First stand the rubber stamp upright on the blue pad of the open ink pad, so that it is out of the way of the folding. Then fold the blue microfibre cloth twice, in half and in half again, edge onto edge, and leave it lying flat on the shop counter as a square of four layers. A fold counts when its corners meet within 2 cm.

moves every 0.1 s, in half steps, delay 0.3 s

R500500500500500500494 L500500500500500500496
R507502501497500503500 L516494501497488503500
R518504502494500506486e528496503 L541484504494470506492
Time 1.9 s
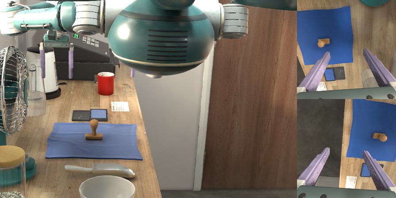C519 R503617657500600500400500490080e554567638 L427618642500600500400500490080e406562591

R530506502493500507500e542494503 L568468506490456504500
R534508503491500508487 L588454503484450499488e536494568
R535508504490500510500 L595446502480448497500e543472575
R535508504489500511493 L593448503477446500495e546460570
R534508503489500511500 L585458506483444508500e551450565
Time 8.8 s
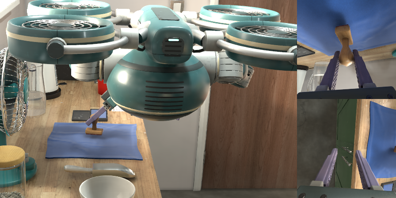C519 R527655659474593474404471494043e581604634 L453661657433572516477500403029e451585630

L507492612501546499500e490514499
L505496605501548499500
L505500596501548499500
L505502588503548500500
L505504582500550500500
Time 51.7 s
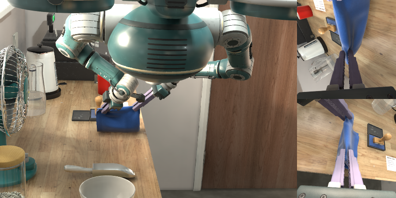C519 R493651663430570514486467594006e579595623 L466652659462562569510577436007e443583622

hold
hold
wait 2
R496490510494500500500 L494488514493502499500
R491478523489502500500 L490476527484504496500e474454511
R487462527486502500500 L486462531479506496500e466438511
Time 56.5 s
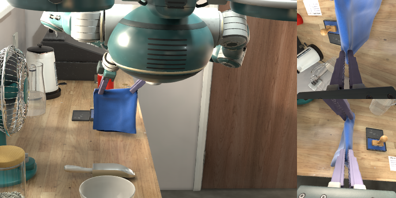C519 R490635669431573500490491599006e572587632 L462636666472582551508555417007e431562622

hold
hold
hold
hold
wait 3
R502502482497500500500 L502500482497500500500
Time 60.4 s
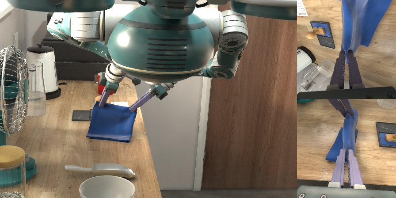C519 R491652664427568493490500599006e567595627 L463648662469584544509548413007e435569623

R501506496
L500500500
hold
hold
L500500500
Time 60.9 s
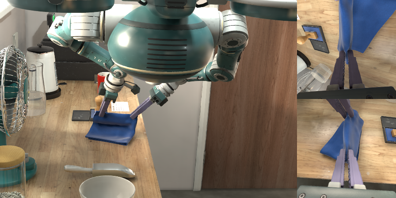C519 R491658662429570493490500599006e566597626 L464655659471585543509547412007e436574622

hold
R500500503501500501500 L499502501499502499500
R497506508508502500500 L499512510492504494500
R496512516517504500500 L498524518483506491500
R497514520523504500500 L497530523477506489500
R497516520525504500500 L497532525476508487500
R497516520523504500500 L497528523480508489500
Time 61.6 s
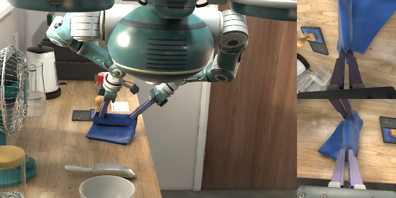C519 R491659663429570496491496599006e567597625 L463657661474588540508543410007e435573622

R497512517518502502500 L498522518486506491521
R499506510511502500500 L499512510492502494500
hold
L500500500
hold
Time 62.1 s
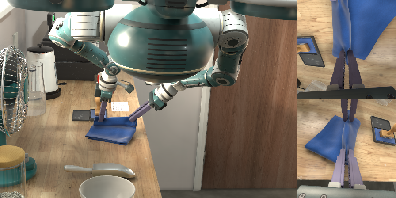C519 R490662668428569511493477597006e567599623 L463664667484595525506527404007e437575623

R500500500501500501500
hold
hold
hold
L500480497501502499500e490480501
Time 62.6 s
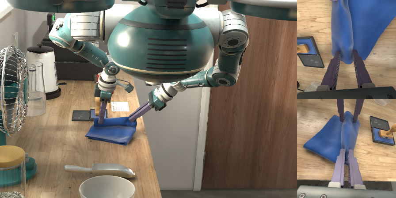C519 R490662668428568512494476597006e568600623 L463664667485596525506526404028e437575623

L501462490500504497497
L504462479500510494500
L511476466499514493489
L521496456497518494500
L528516455497520497497
L530532459497520500500
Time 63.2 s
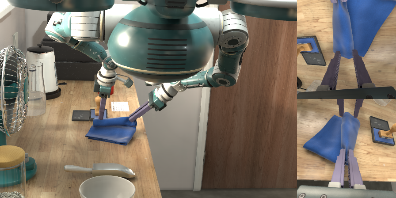C519 R490662668428568513494476597006e568600623 L463658664488596526503526404025e433570622

L527538468497520500500
L518538479499518499500
L509534489500514500500
L504520496
hold
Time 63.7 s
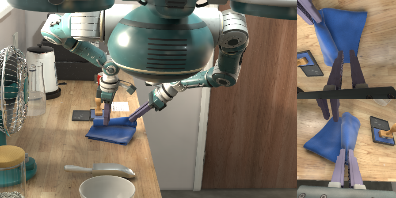C519 R490662668428568512494476597006e568600623 L470662654494597525487524404014e432572620

hold
hold
hold
L501510510496502501500
L503522520490504501500
L504528518490502501500
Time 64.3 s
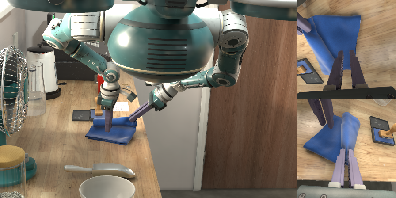C519 R490662668428568513494476597006e568600623 L471667652496597526481524405014e433575620

L504530513493502501500
L503526506
L501520504
L500510500500500500500
L500504500
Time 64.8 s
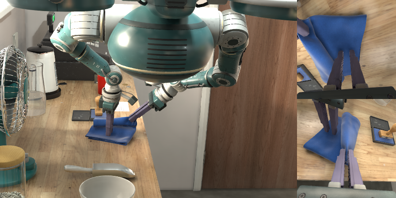C519 R490662668428568513494476597006e568600623 L472673656495598519479518404014e438578622

hold
hold
R501502496500500500500 L500502483500498503500
R499502490497500500500 L500502466500494503500
R499504482494500500500 L499504450501492504500
R497504477493502499500 L497502446500492506500
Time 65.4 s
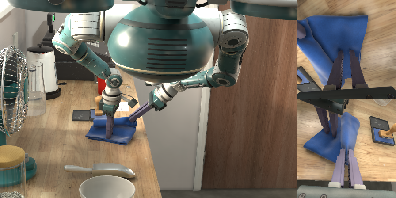C519 R490662668428568513494476597006e568600623 L472675656495598519479518404014e440580622

R499506473490502499500 L497502443500494506500
R496508470490502499500 L497502443500492506500e496504496
R496510467490504499500 L497502443500492506500
R496510465490506499500 L499502445500492506500
R496510459489506500500 L497502443500492506500
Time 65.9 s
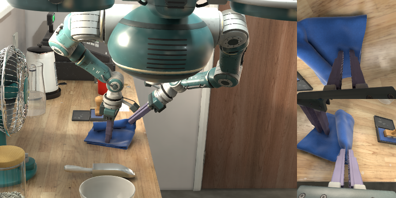C519 R490663663429570509495482598006e569600622 L472675643490598520484518403014e437581620

R495510455489506500500 L497502443500492506500
R495512452487508499500 L496502445500492506500
R493512453486508500500 L496502448500492506500
R493512459487506499500 L496502456499492504500
R496510467490504499500 L497502466500494503500
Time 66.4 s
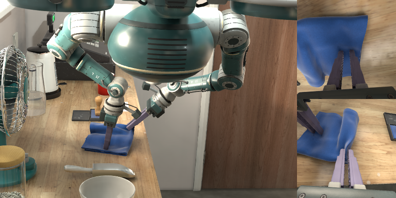C519 R489666654430571506499491600006e572602619 L471675630484597519490518402014e436584618

R499504482 L499502482
R499502493497502500500
R500500500
hold
hold
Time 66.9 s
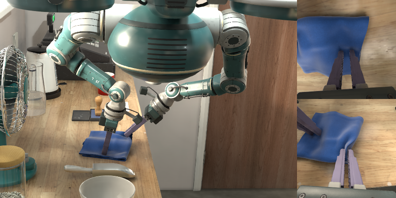C519 R488668644431572503504500600006e573604617 L471675621480596519494518402014e436587616

hold
R500500500500500500524
hold
hold
hold
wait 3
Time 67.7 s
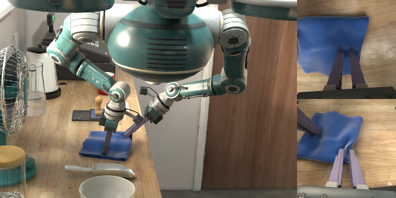C519 R487668644431572503504500600016e573604617 L471675621480596519494518402014e437587616

hold
R500496500 L499498499
R500486500e501486501 L499486499e501484504
R500472500e500470500 L499472501e503468503
R500458500e501458499 L500458503e501456501
R500448500e506454500 L500448500e499452501
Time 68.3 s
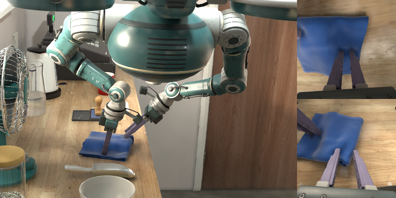C519 R487667644431572503504500600030e573603617 L471674620480596519494518402014e436586617

R500448500e506454503 L500448500e497452503
R500454500e503458500 L500456500e499458501
R501460499e501460499 L500460500e500460500
R501462499e500460500 L500462500e500462500
R500460500e500458500 L500460500e500458500
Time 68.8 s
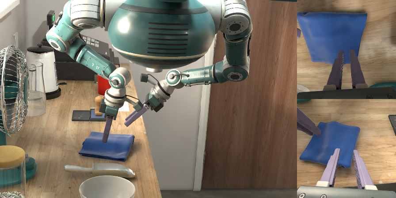C519 R487656645431572503504500600030e574594617 L471662621480596519494518402014e436576617

R497458500e499458499 L500460500e500458500
R499460499e499458499 L500460500e500458500
R500462500e499458499 L500462500e501460499
R501470501e496460499 L500470500e503464497
R500482500e496474499 L500482500e503476497
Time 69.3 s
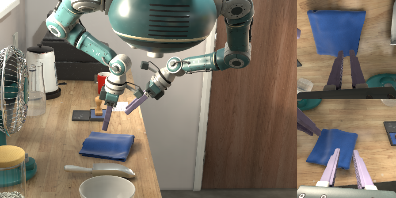C519 R487645644431572503504500600030e574583617 L471652620480596519494518402014e436565617

hold
hold
hold
hold
R500502497 L497500500499500499504
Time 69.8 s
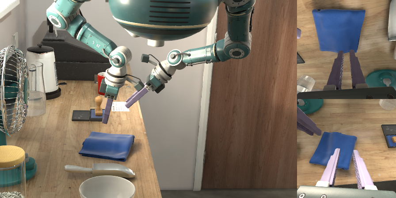C519 R487640644431572503504500600030e573575617 L471647620480596519494518402014e437558617

R502514479500504500500 L484502501496504493500
R502528459500508500500 L473506501493510487509
R500540443499512499500 L465514501493512484500e442484470
R499548436500512497500 L462524501493514482505e441490460
R496554434500512497500 L463534500492514483500e452498460
R495558438500512497500 L466538503493512487500e469506466
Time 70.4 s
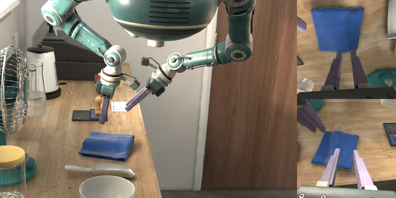C519 R488643640431572505507500600030e574577614 L468647621485598516492515402023e432556615

R495562441499512496500 L473544504494510491500e485516473
R493562448500510494500 L479548501497510494500e497522480
R492554458500508494500 L487550501497508497500e510526490
R490548467499506496500 L490550501497506497503e517530492
R493540476499506496500 L494546503499506499500e517528492
